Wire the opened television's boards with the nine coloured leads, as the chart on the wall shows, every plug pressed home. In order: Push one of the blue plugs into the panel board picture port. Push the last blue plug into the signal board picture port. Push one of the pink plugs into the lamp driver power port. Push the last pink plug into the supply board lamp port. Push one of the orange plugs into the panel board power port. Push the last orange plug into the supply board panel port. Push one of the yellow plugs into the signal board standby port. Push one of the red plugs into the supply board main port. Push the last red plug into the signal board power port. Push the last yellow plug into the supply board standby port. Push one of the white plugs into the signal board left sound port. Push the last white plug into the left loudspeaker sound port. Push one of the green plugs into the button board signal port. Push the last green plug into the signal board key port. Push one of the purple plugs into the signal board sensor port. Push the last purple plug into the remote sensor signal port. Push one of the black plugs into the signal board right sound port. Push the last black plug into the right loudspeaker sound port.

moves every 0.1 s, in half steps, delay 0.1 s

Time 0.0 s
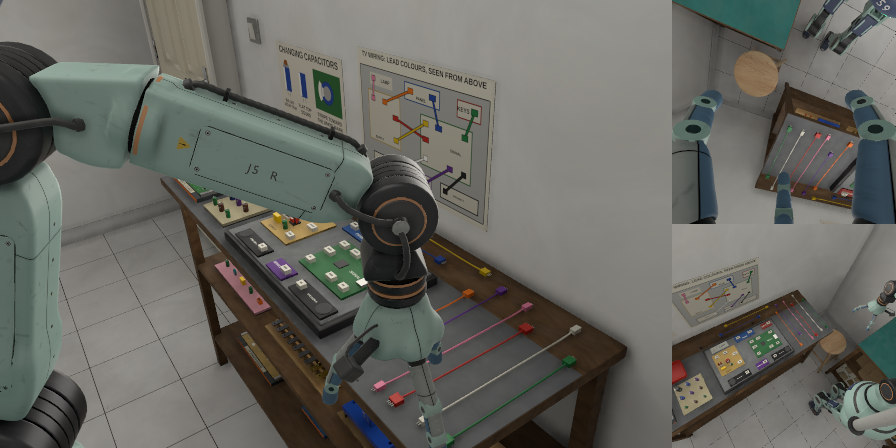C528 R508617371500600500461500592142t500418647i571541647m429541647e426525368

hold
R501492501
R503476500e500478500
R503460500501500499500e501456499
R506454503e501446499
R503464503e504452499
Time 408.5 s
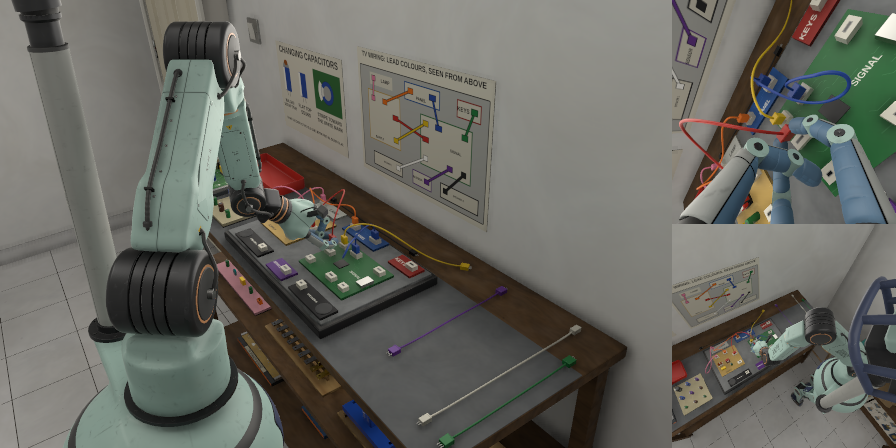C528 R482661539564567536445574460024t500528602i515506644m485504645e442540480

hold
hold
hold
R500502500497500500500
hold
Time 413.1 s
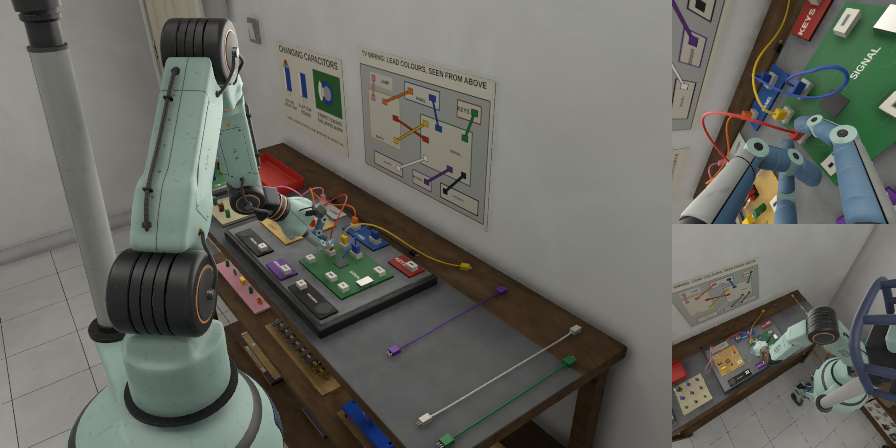C528 R481660539562568539442573464031t500528603i519511647m485513646e442539478

Ri501500500m495498500
Ri493496501m507497501
Ri493496501m509500501
Rm508499501
Ri492496499m507498501
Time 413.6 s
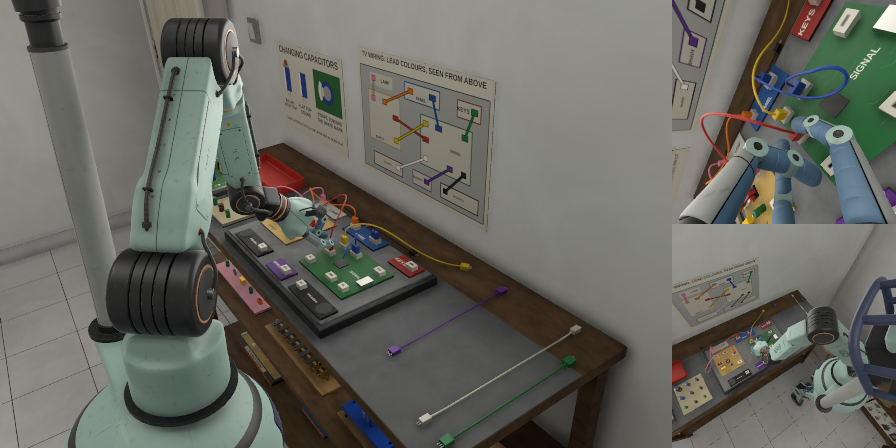C528 R481660539562568539442573464027t500528602i515508647m484508646e442538478

Ri491495498m507496500
Rm508495499
Rm507496498
hold
hold
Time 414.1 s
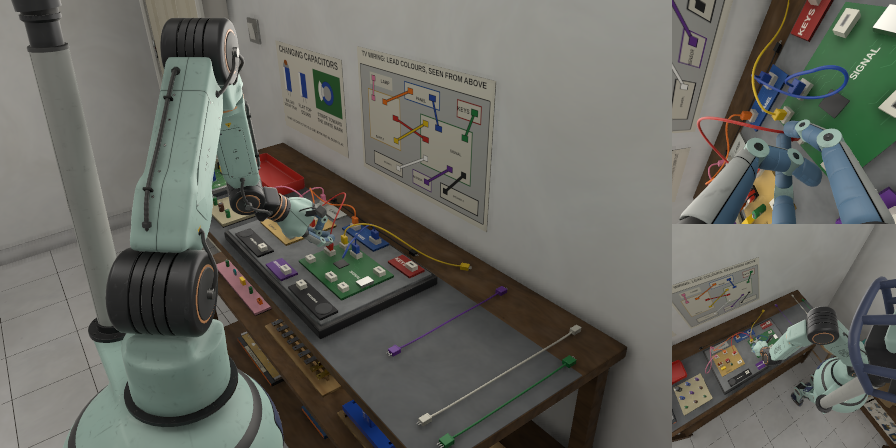C528 R481660539562568538442573464015t500528603i507504646m492505647e442539478

Rt500500498
Rt500499497
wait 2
R498506501
R498512501t500501501
R497512502
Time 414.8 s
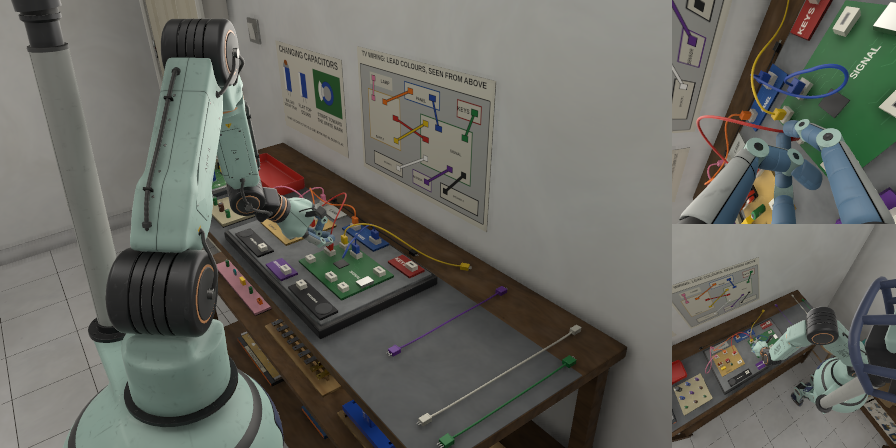C528 R481661539562568539442573464013t500527599i508503646m492503646e442539478

R496512505t500501502
R495514504t500500502
R494514502
R496518501t500499498m504507500
R497520500m505511501
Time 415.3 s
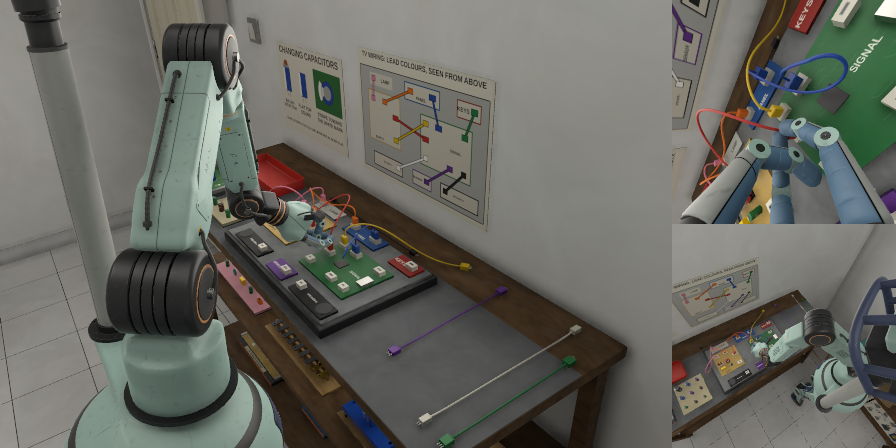C528 R480663540563568539443574464013t500528602i507498645m493498645e442541480

R500518500m504512502
R499512498i497510502m502512503
R502498499i497512503m500514504
R503484500i498513503m498515504
R501488502t500501501i498513502m499515503
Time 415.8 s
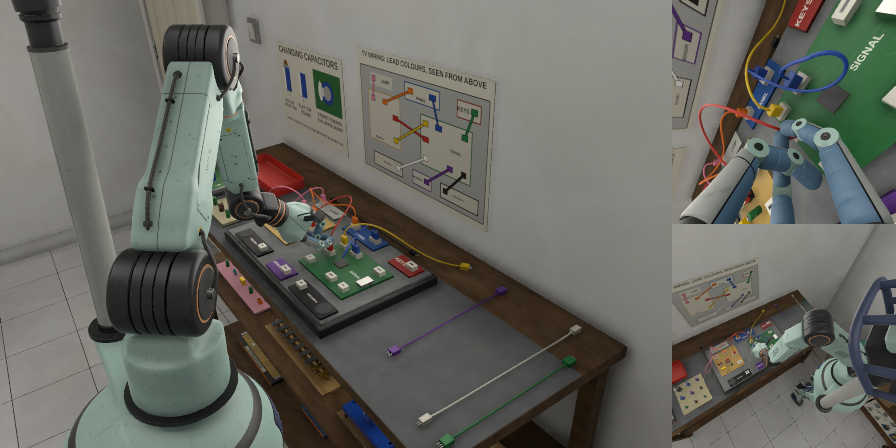C528 R480663540563568539443574464012t500527600i507502646m493502646e442541481

Rt500501502i498504500m501507501
Rt500501502i499498499m503498498
Ri499496498m505493495
R500502500t500499498i507502499m498499498
Rm493503500
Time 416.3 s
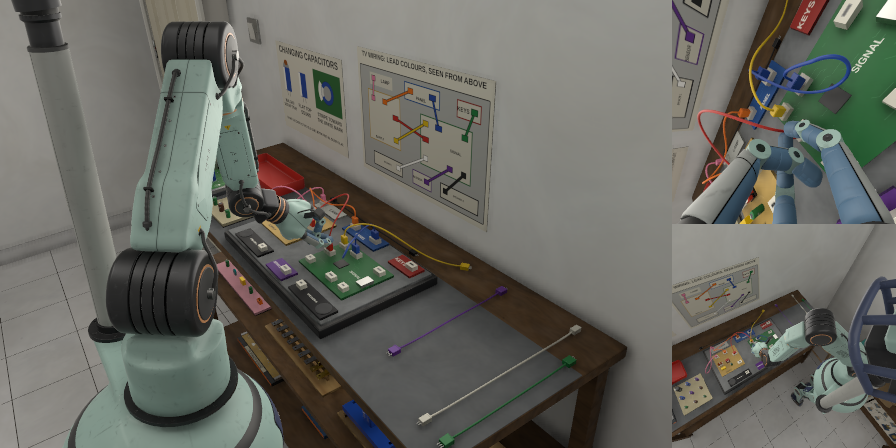C528 R480662540562568538442573464014t500528602i507504646m494505646e442540479

Rm493504500
Ri508505500m491504501
Ri507504501m492504501
hold
Rt500501501
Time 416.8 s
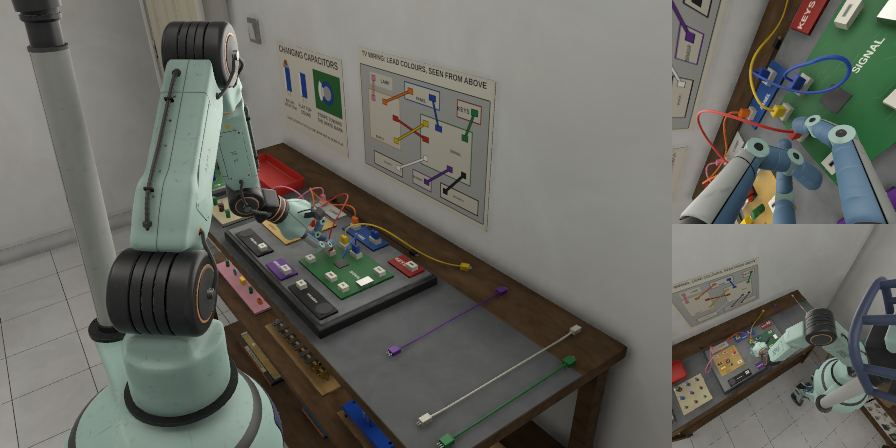C528 R480662540562568538442573464029t500527599i518510646m483510646e442540479

Rt500501502
Rt500501502m499500500
Rt500500502
Rt500500501
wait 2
R487480492501498502500
R475456483502494499500
R482434476497488492500
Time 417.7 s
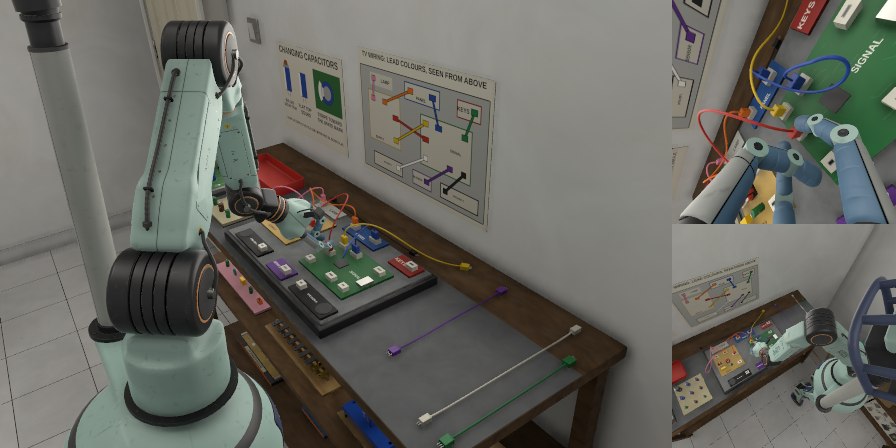C528 R479660540562568539442573464033t500528602i519511647m481512647e441538478

R501424477488484484500
R535440484474482477500
R566468492460482472500
R578488495452482471500
R575500495448480473500
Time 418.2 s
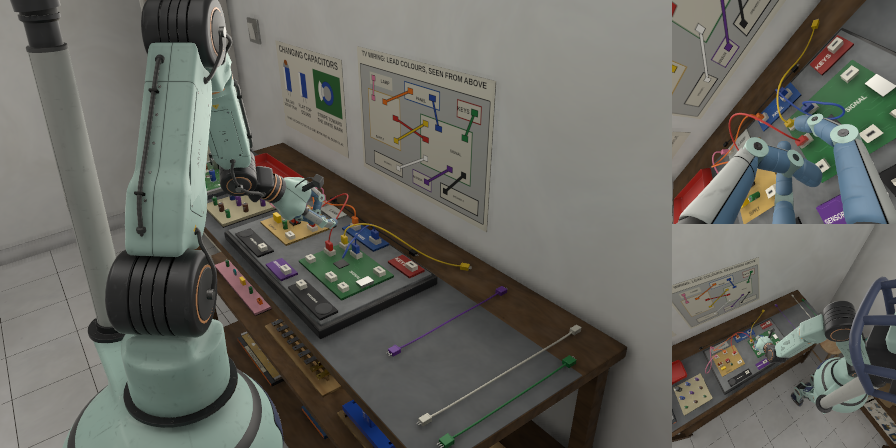C528 R484644535567565537461573443033t500528602i519511647m480511647e442529467

R567506493448480476500
R563506494448480479500
R562508497445480483500
R560510498443480487500
R560510498443480489500
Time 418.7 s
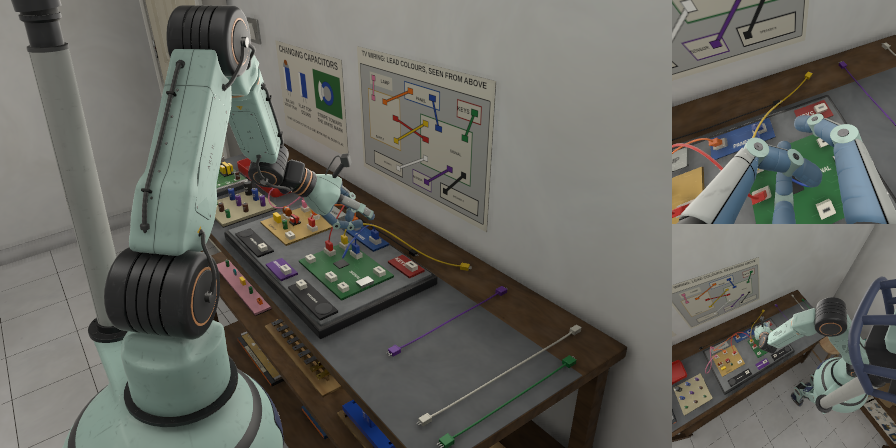C528 R504645533575564518488540409033t500528602i519511647m480511647e449534472

R562512497444478494500
R559512497446478497500
R559510497446478500500
R562512497445478503500
R563516499447478506500
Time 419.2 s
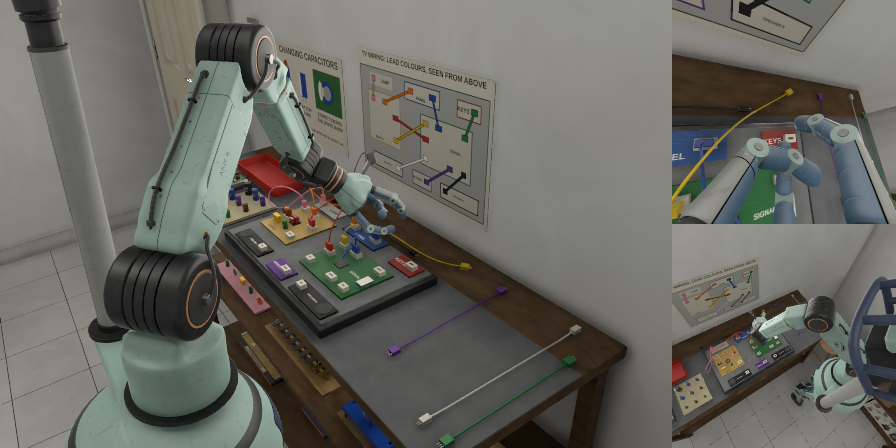C528 R521648531576565499509487401033t500528602i519511647m480511647e457542477

R563516499448476510500
R563516499449476512500
R562518500452476515500
R563522499453474517500
R566526496455472520500
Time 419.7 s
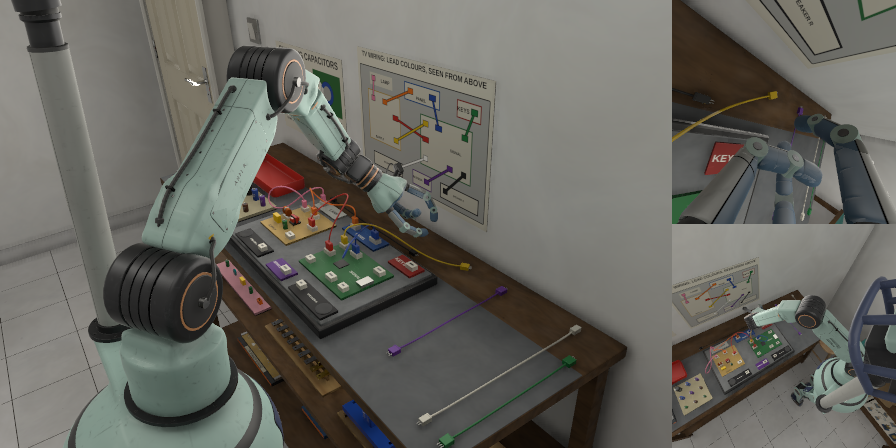C528 R538653530571568482532446423033t500528602i519511647m480511647e467553482

R567532493458472523500
R563544491462474523500
R551552492466476522500
R532552497476480518500
R517548500485486511500
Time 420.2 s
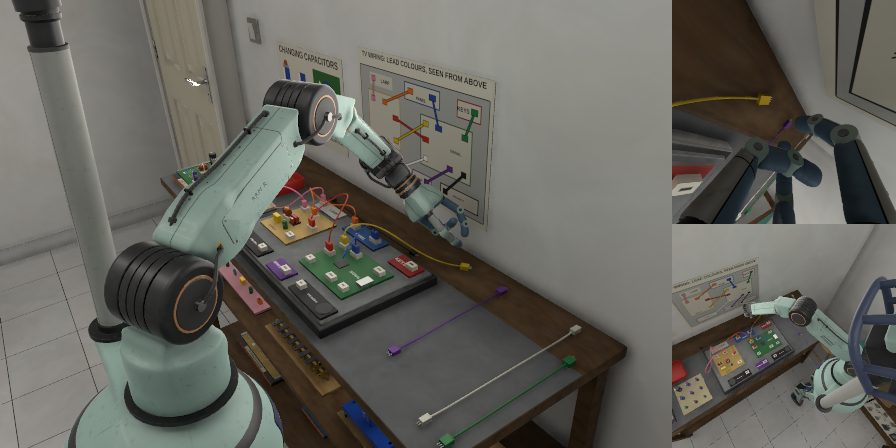C528 R555664528562573471561432458033t500528602i519511647m480511647e479569484

R506528501494494505500
hold
R500500500
hold
R500504500
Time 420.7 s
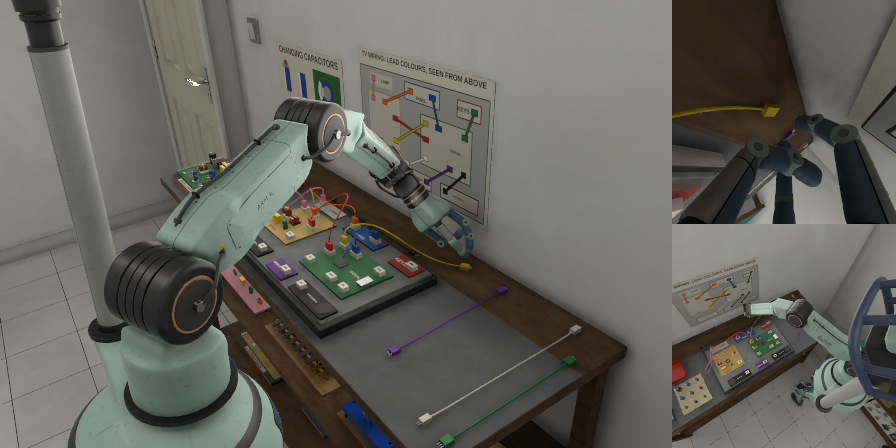C528 R557670528560574470566433467033t500528602i519511647m480511647e481576486

R496518505500498500500
R493534507500496500500
R495540506
R498536504
R498530501500498500500
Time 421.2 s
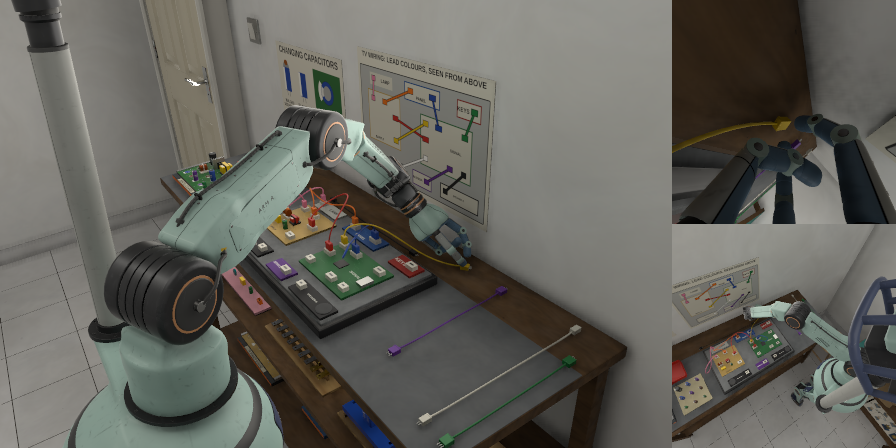C528 R556678530560574471567433468033t500528602i519511647m480511647e481580487

R501522502
hold
R500504500
Ri502499500
Rm500498499
Ri494494500m507494500
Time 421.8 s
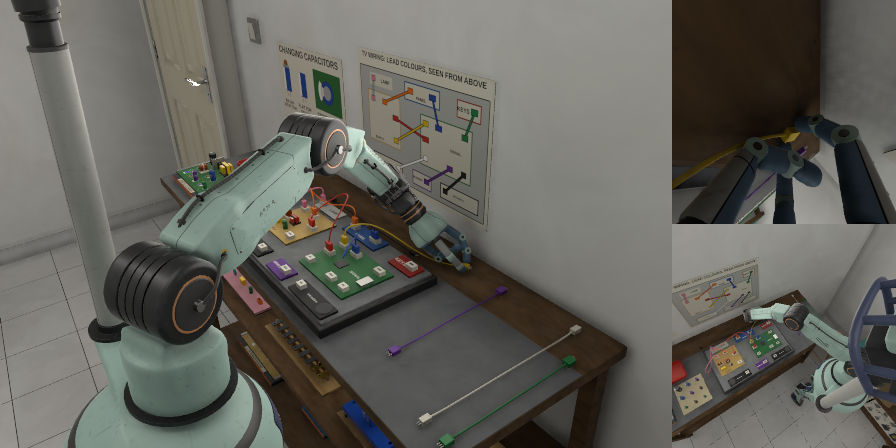C528 R556681530561574471567433468034t500528602i519512647m481512647e481584488

Ri493494500
hold
Ri495495499m505495499
hold
Ri498496499m503496498
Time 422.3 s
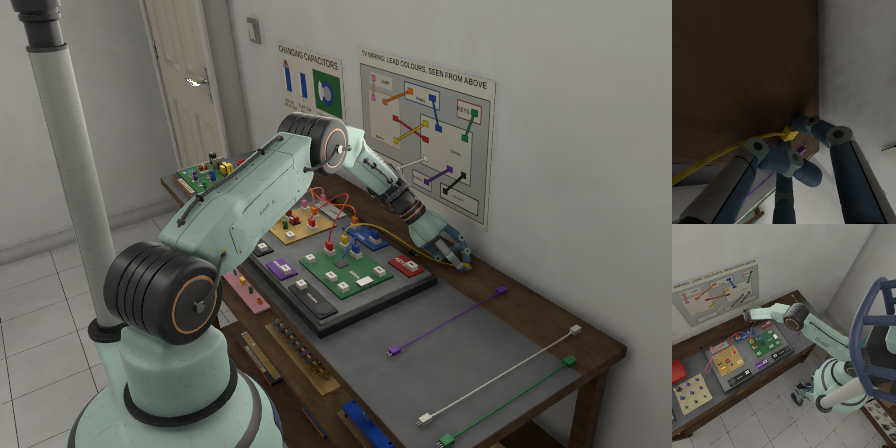C528 R556681530561574471567433469030t500528602i517511648m482511649e481583488

Ri499496499m502496499
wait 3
R502502499
R502500499
hold
R500500500i498497499
Ri496496499
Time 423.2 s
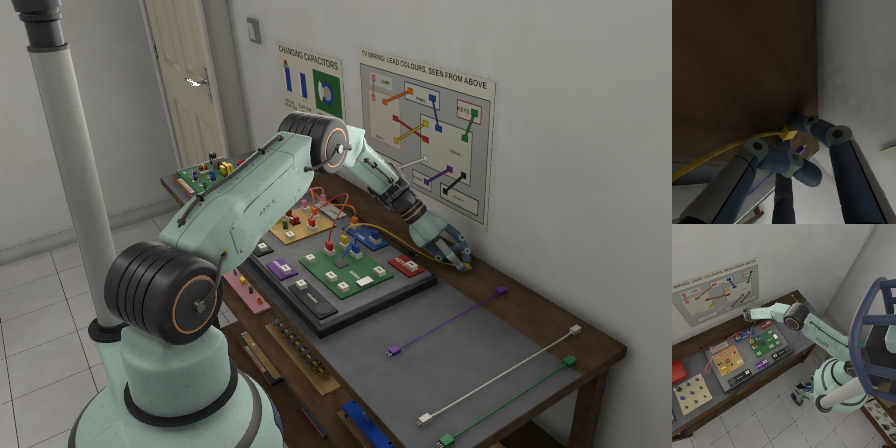C528 R556681530561574471567433469029t500528602i517509648m483509648e481583488

hold
Ri495498498m504499498
Ri486493493m515493493
Rm514493493
Rm512494494
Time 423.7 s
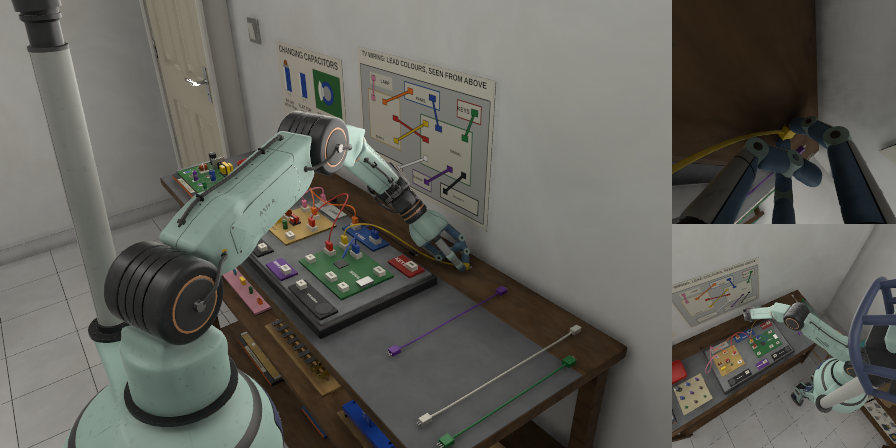C528 R556680530561574471567433468024t500528602i514507647m486507647e481583488

Rm511496495
hold
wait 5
R491480501
R482456503500496500500
R475438503497482492500
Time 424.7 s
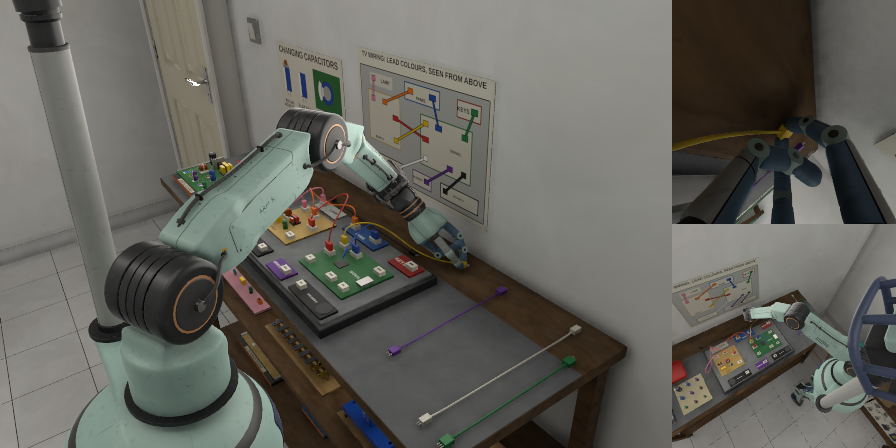C528 R555677530561574472567433469022t500528602i514504646m486504646e481581488

R468432503491468487500
R465436506487454485500
R463442507485444483500
R462450505485440483500
R462454505488440487500
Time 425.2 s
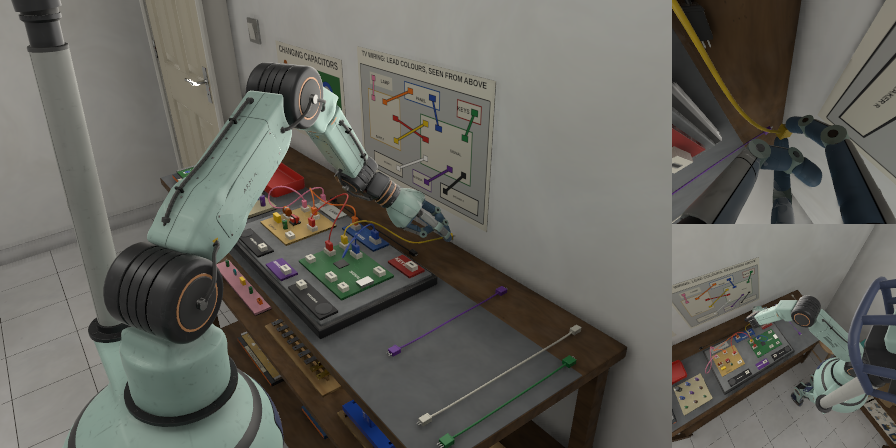C528 R546660532577563493563423503022t500528602i513503646m486504646e472560483

R461456508491438491500
R463456510494436495500
R463460510492436496500
R460462509492436499500
R459464512490438500500
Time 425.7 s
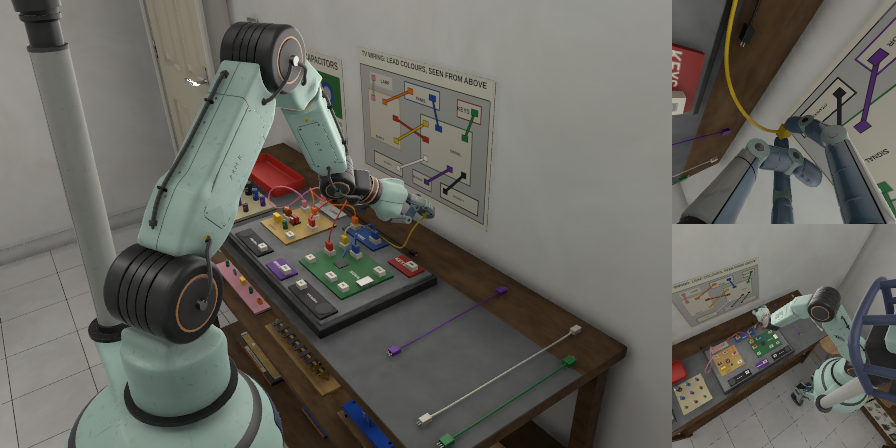C528 R535648536573559535543420543022t500528602i513503646m486504646e467541471

R459466512488440501500
R456470514484440499500
R453472517481440494500
R450472519476442490500
R444472521471444487500
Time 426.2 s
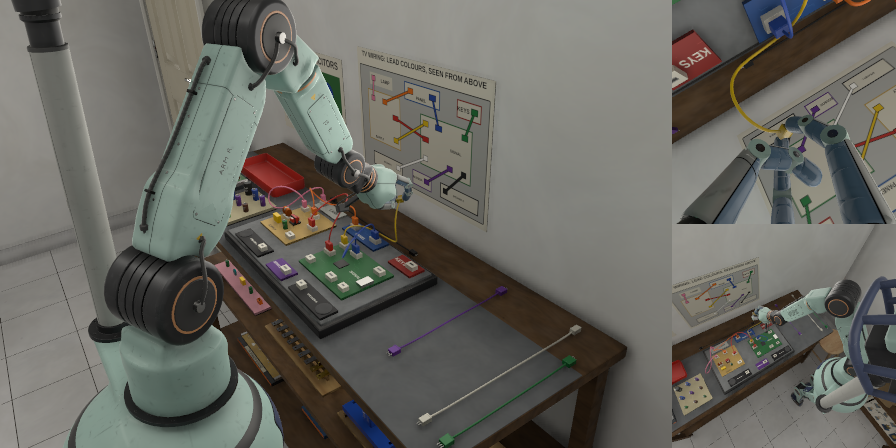C528 R523640540549564559513427568022t500528602i513503646m486504646e465530459

R438474523467446485500
R436476524467448485500
R452484520476464488500
R472492513487478492500
R480496510491486494500
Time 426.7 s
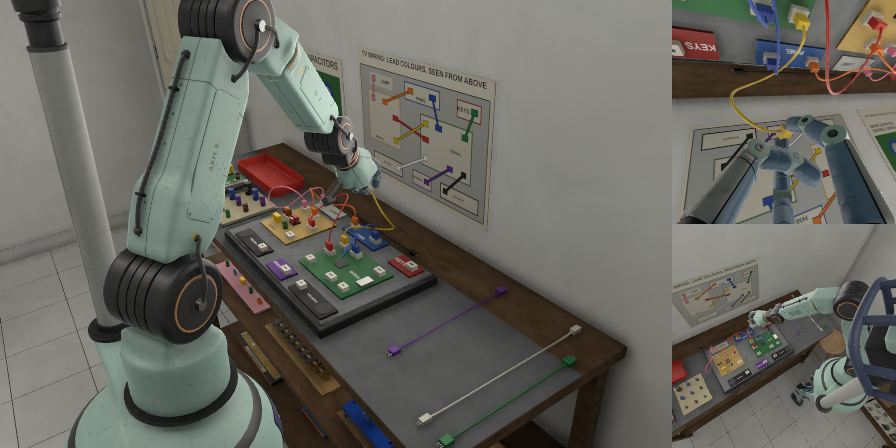C528 R506634545530576558467451581022t500528602i513503646m486504646e459525454

R479496508490486497500
R477496509490484497500
R479496508492484496500
R479496508492482496500
R462496513484470495500
